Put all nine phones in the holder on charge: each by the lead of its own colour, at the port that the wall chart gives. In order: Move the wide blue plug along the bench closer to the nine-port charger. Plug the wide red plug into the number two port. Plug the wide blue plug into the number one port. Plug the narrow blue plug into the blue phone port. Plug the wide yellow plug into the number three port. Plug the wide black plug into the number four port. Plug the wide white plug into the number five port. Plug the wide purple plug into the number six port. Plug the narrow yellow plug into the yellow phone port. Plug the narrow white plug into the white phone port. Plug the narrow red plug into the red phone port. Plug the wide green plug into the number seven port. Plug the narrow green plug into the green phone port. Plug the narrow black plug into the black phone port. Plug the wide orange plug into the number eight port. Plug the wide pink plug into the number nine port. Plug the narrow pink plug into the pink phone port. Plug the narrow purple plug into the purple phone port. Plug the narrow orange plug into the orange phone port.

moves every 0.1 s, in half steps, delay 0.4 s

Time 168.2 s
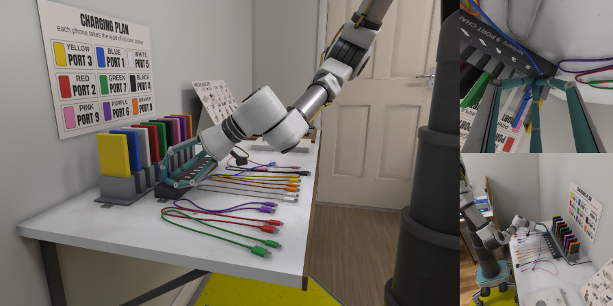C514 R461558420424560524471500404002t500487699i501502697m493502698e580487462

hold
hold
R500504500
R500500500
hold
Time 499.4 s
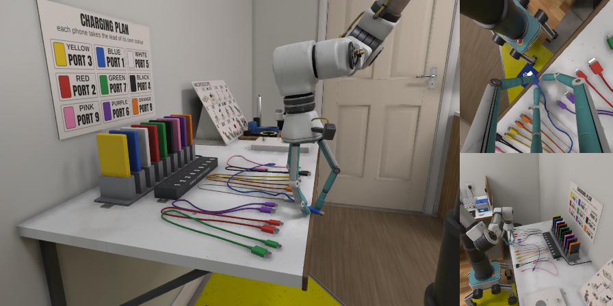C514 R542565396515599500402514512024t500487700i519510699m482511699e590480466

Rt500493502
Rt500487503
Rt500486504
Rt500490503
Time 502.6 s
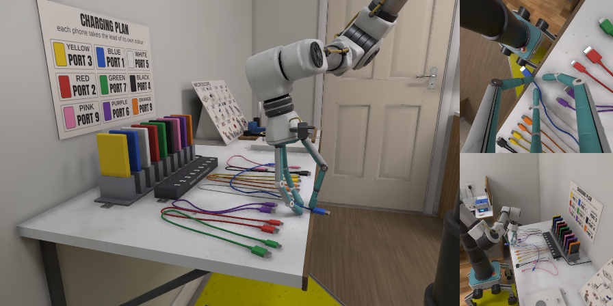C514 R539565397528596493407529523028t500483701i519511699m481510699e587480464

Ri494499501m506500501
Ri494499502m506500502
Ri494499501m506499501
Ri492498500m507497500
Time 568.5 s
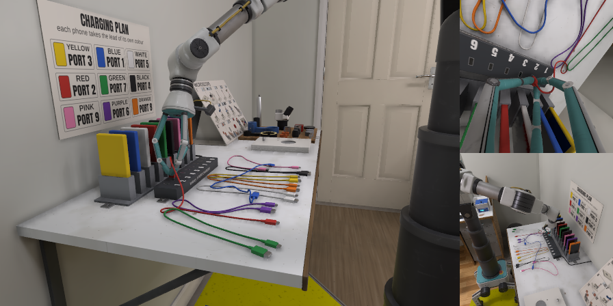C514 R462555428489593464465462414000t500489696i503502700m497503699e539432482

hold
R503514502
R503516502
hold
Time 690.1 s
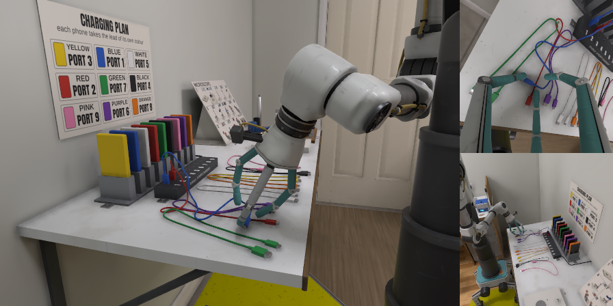C514 R508562384466587535536477591043t500469699i523514699m477514699e605503413

R511456496
R512450501e489500504
R512448501e486500509
R509462504
hold
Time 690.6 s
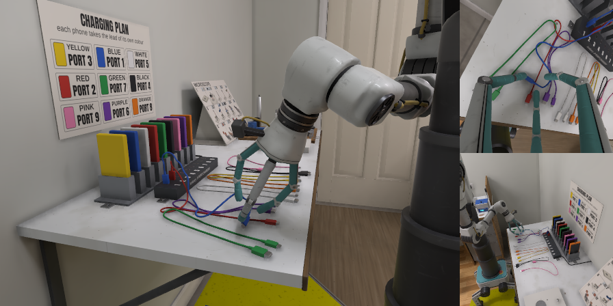C514 R509558383466587535536478591043t500469699i523514699m477514699e606503412

hold
hold
hold
hold
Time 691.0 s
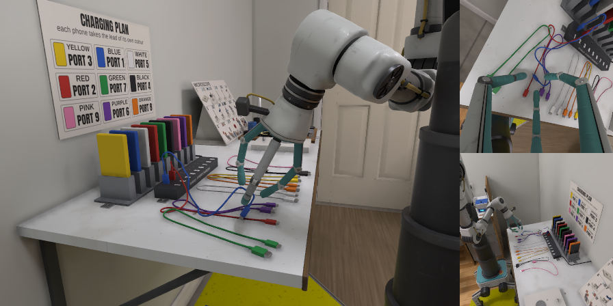C514 R510550383466587535536478591043t500469699i523514699m477514699e605503414

hold
R500502500
hold
hold
hold
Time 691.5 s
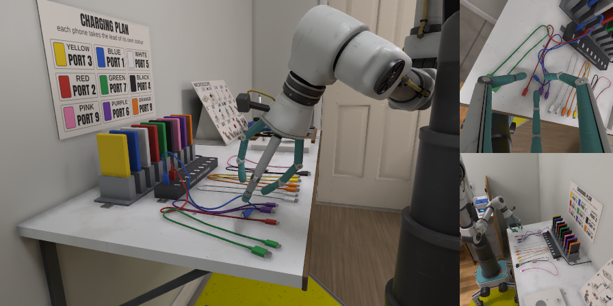C514 R510550383466587535536477591043t500469699i523514699m477514699e605503414

Rt500513500i493495500m508495500
Rt500512501
Rt500512501
Rt500514499
Rt500514498
hold
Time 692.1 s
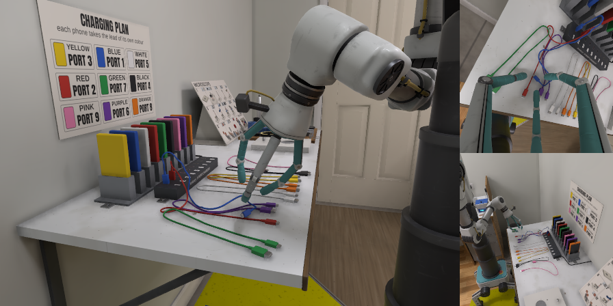C514 R510550383466587535536477591027t500479700i517510699m483510699e605503413

hold
Rt500501500
hold
hold
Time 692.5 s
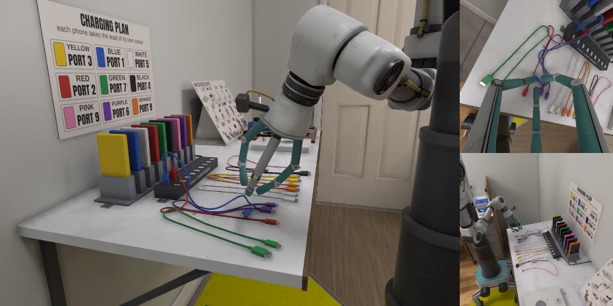C514 R510550383466587535536477591015t500494699i516509699m485509699e605503413

R501504508484502501500e518500496
R500506517470504503500e542500497
R502508524460506503500
R502508527458506503500
R501508526456506505500
R500508527455506504500
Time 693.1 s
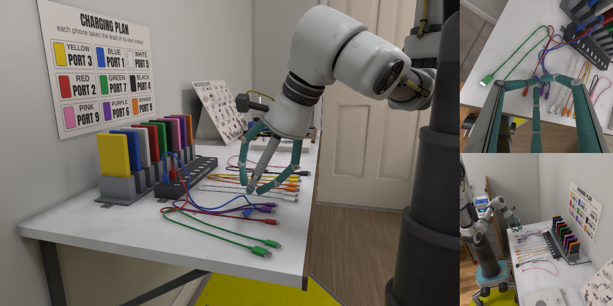C514 R510550383466589529537484592014t500496698i516509699m485509699e608503413

R501508526455508504500
R501510526458508503500e533492540
R502512524458508503500
R501512526456506505500
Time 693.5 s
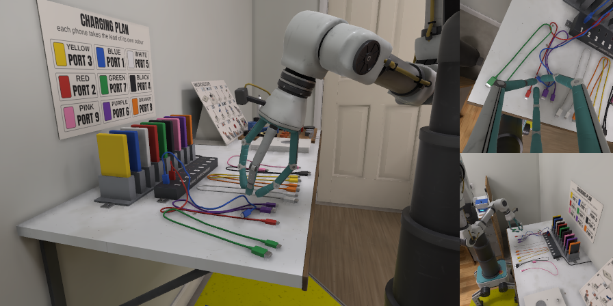C514 R510552386465593507540509591014t500496698i516509699m485509699e617502418

R502514524455506504500
R502516524455506504500
R502520521455506504500
R503528520458506503500
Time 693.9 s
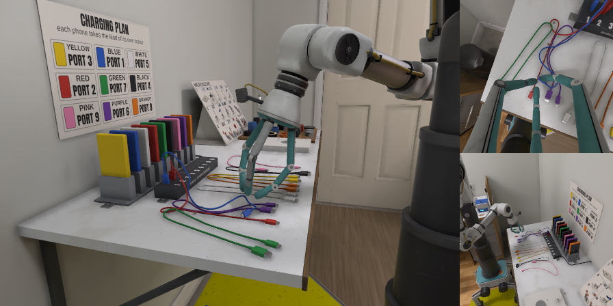C514 R509553388463592487544529585014t500496698i516509699m485509699e623500425

R502534514458506503500e518488543
R504540511459506504500
R502530507470506503500
hold
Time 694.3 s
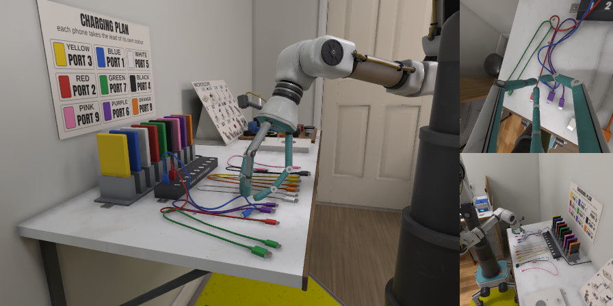C514 R509555390461585465546551573014t500496698i516509699m485509699e629498432

hold
R502502501
hold
R503504502
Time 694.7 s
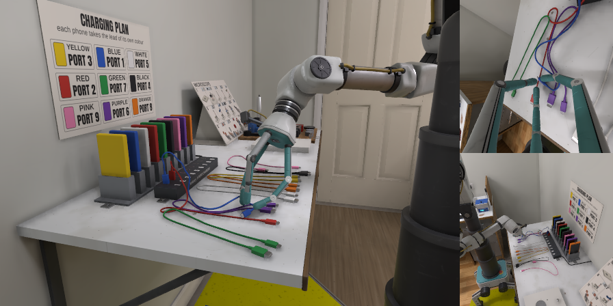C514 R509560391458575449547566558014t500496698i516509699m485509699e631497437

R503510500500502500500
R503518500500504500500
R503522500500506500500
R503522502
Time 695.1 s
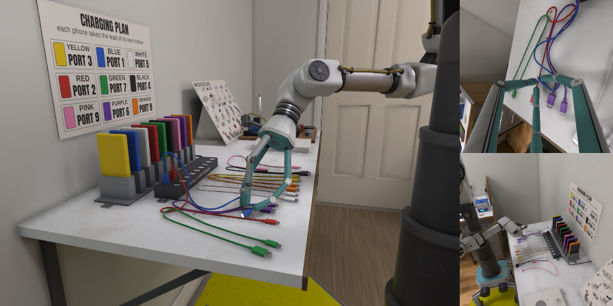C514 R509561391458575449547567558014t500496698i516509699m485509699e631497437

R500516503499504502500
R496510505
R496506505
R497504508500500500500
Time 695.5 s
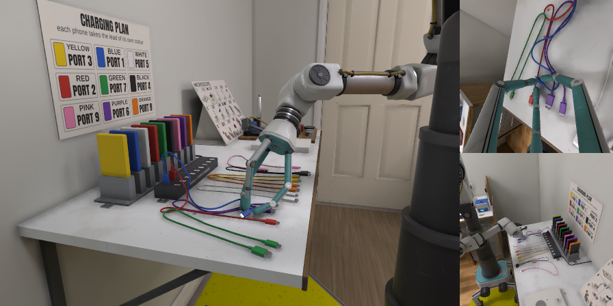C514 R509564391456575450549567556014t500496698i516509699m485509699e632497435

R498504506
Rm501502501
Ri500501501m502503501
Ri501502502m502504501
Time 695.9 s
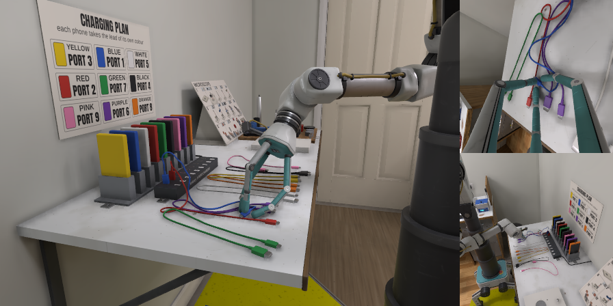C514 R508565392455574450549567556013t500496698i515508699m484508699e631497435

Ri501503502m502506501
Rm501506501
Ri502504501m500507500
Ri503504501m499507500
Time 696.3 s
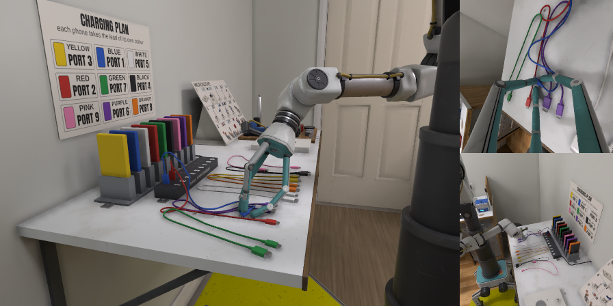C514 R508565392456574450549567556012t500496698i515508699m485508700e631497435

Ri504505500m497507500
Ri494498500m506498501
Ri489494500m510494501
Ri488494500m508494502
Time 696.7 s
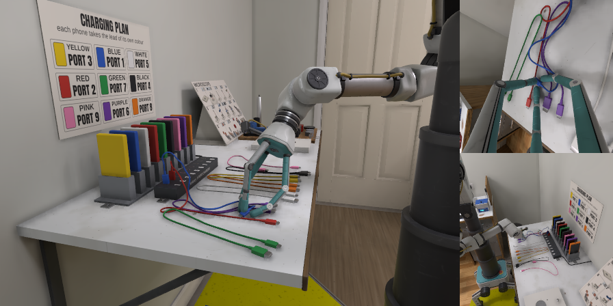C514 R508564392455574450549567556012t500496698i514509700m486510699e631497435

Ri486493498m510493500
Rt500501500i486494496m511494498
Rt500502500i486496494m512497495
hold
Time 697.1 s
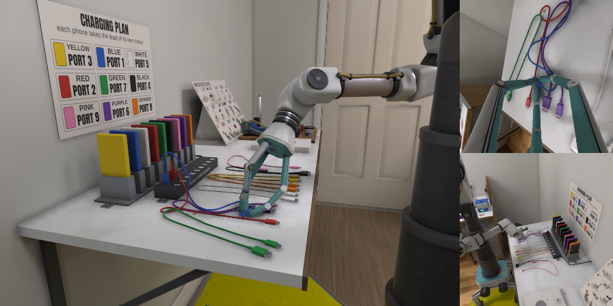C514 R508565392456574450549567556006t500495699i510505702m489504702e631497435

hold
Ri500503497m502505496
Rt500502499i501504497m501509497
Rt500502499i501504497m502511497
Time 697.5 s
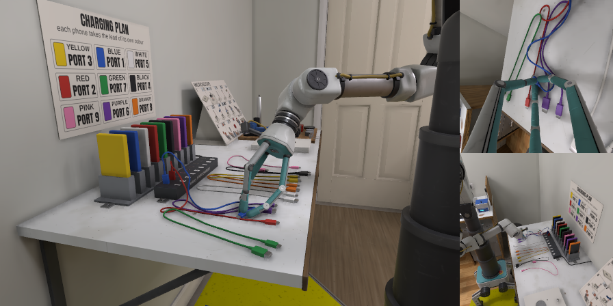C514 R508565392456574450549567556004t500495699i509504701m489502701e631497435

Ri498501497m504507497
Ri495498499m505503499
Rt500499500i492495501m506498502
Rt500498501i492493502m507492502
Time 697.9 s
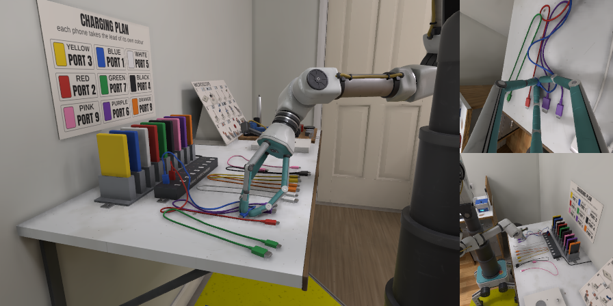C514 R508565392456574450549567556008t500497698i512508698m489509698e631497435

Rt500498501i492493502m506490502
Ri489494500m506490501
Rt500501499i488497497m507493499
R500494503t500503499i489501495m508498496
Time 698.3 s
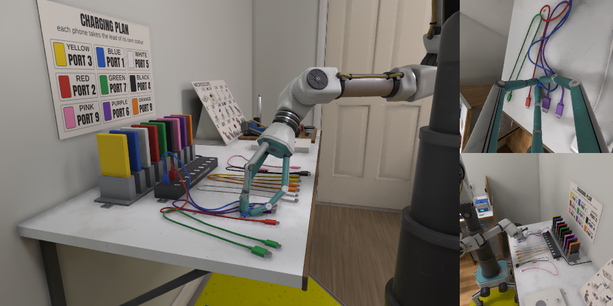C514 R508565392456574450549567556006t500496698i512505701m490507700e631497435

R499484504t500505498i496508496m506507496
R498474509t500506498i500511497m504514497
R497472510i502509497m504517496
R498476509
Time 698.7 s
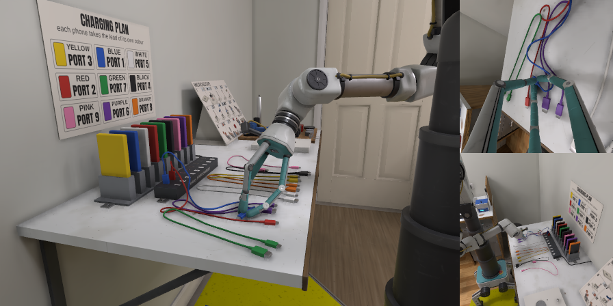C514 R508565392456574450549567556005t500495699i509503702m489500702e631497435

Rt500496502i497490500m501491500
Ri494483500m502478501
Rm500479502
Ri496491499m503481500
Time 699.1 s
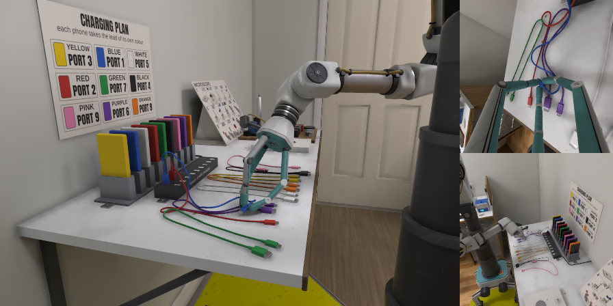C514 R507560393456574450549567556015t500500697i513516699m490518698e631497436

Rm504493499
Rm502507499
Rm501514499
Rm501512499
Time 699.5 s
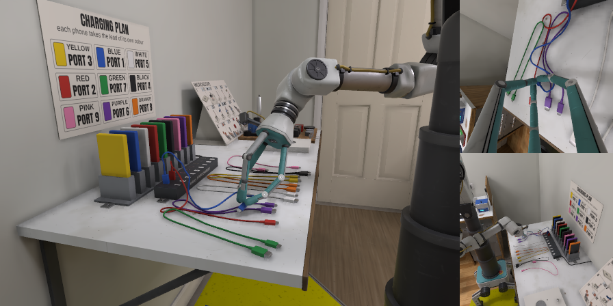C514 R507560394456574450549567556005t500495699i509500700m489494701e631497436

hold
Rm500502500
Ri504505499m494505500
Ri505508499m494504500
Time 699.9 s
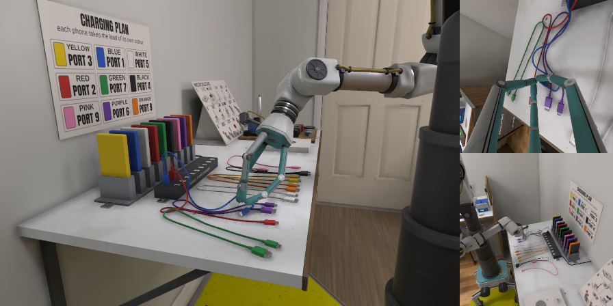C514 R507559394456574450549567556004t500495699i510499700m490503700e631497436

Ri505508500
Ri503505500
hold
hold
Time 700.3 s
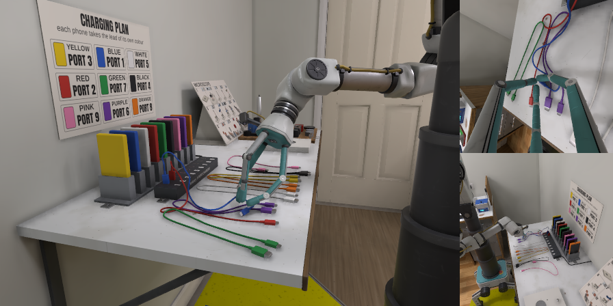C514 R507560394456574450549567556010t500496699i514505699m486508699e631497436

hold
hold
hold
hold
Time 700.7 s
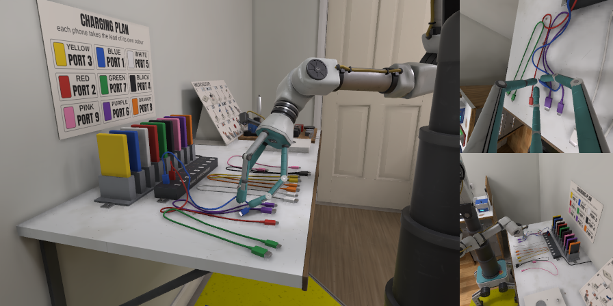C514 R507560394456574450549567556013t500496699i516508699m485509699e631497436

R501504498512496491500
R498506496524494481500
R495508494533492472500
R495510494534492471500
R498512496533494472500e421516486
R497512498530494477500
R496512502519496484500
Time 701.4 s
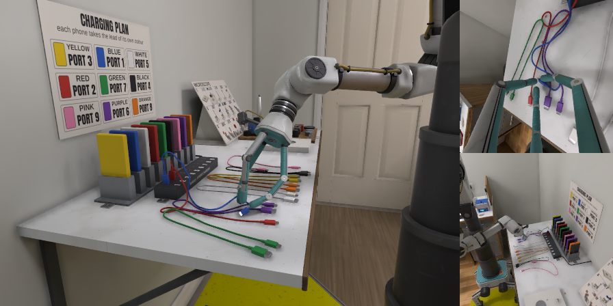C514 R507561393462581455552559562013t500496699i516508699m485509699e625499434

R495510504510498493500
R495510504
R494508498499500502500
R494506495494500505500
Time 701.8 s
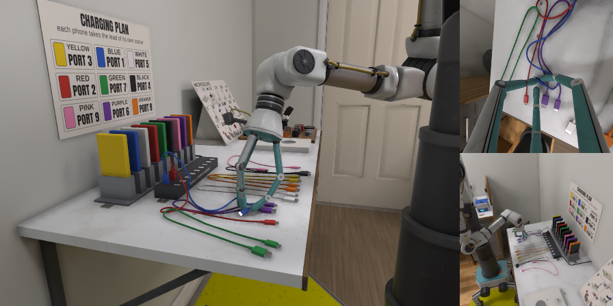C514 R507563393477593470556538573013t500496699i516508699m485509699e614501432

R495506494488500509500
R501506498478500516500i500501501
R506508505469500522500
R510510510462500527500
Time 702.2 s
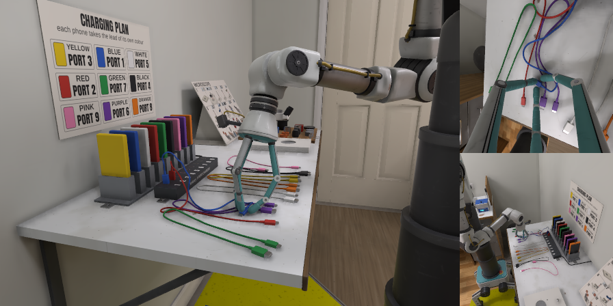C514 R506565394478594472557535574013t500496699i515508699m485509699e612501432

R510512510464500528500
R507510508474500521500
Ri501502501
Rm500501501
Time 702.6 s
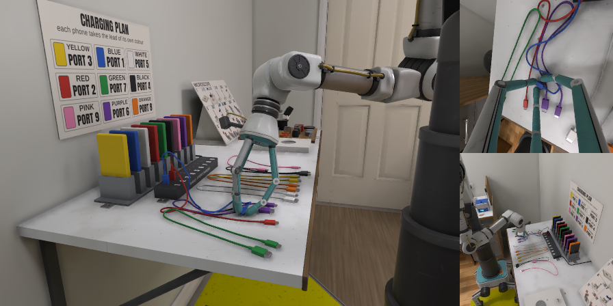C514 R505565393468585458552553568012t500496699i514508699m485509699e620500435

hold
Rm499502501
Rm499503501
Ri494498501m503500500
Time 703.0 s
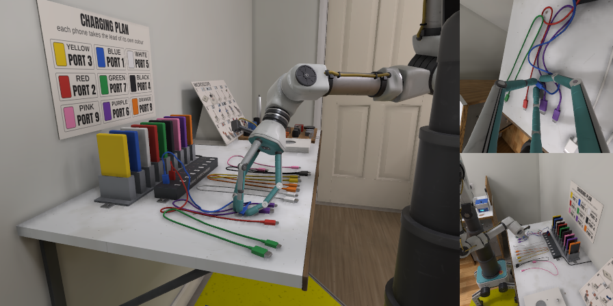C514 R505565393461577449546564561011t500496699i514507699m485508699e625498438

Rm513495500
Rm512495501
Ri495500500m513495500
Ri492501500m515495497
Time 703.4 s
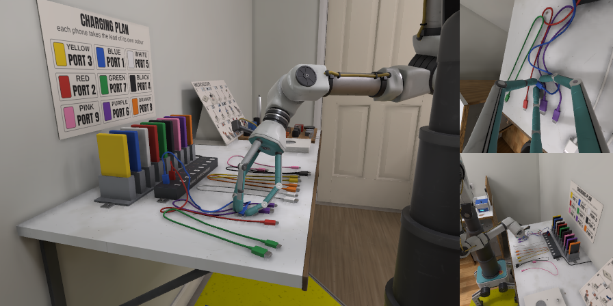C514 R505565393461577449546564561010t500496699i513506699m485508700e625498438

Ri488502498m516496493
Ri484502497m511500495
Ri480503495m507503496
Ri477504493m506505496
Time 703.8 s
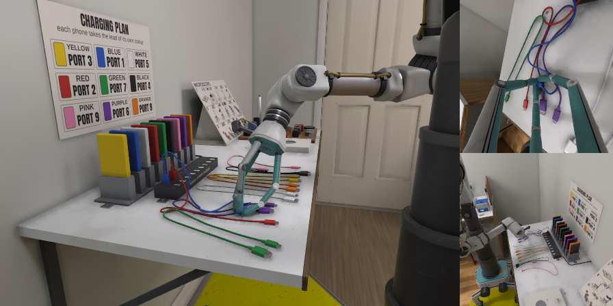C514 R505565393461577449546564561004t500496699i512504700m491504703e625498438

Ri477504492m507505496
hold
hold
Ri504497501m510495499
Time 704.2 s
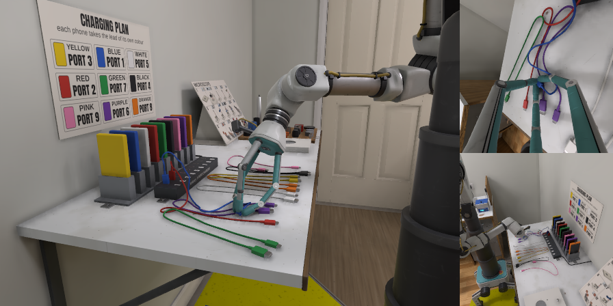C514 R505565393460577449546564561005t500496699i509504701m489506702e625498438

Ri507495501m514494498
Ri509493502
hold
Rt500501499i496501499m508497498
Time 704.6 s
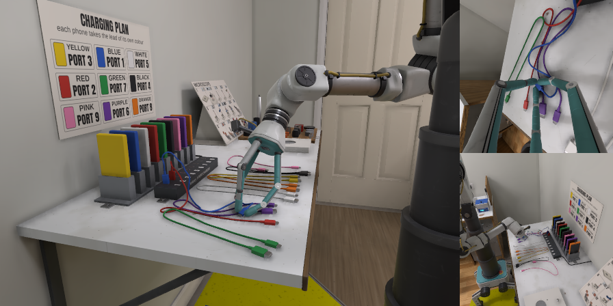C514 R505564393460576449546564561007t500496699i504507699m485508700e625498438

Ri487506497m507497498
R502494501
R502488501
R504482501t500500501
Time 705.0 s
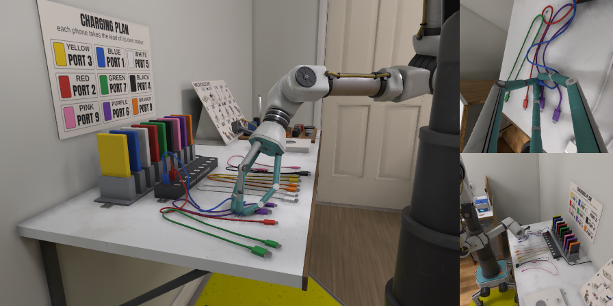C514 R505565393461577449546564561005t500496699i516500701m494504700e625498438

R502478501i486501496m510497497
R502478501i482499494m511496497
R502478501i478497493m512496497e496500509
Rt500500499i477493492
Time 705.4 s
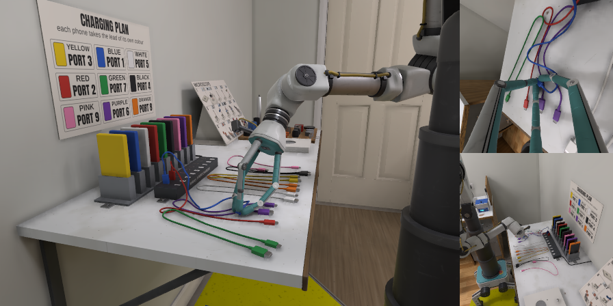C514 R505564393461577449546564561004t500496698i512506701m492502701e625498438

R502492501i480488492m513498497
Ri511497503
Rt500501500
hold
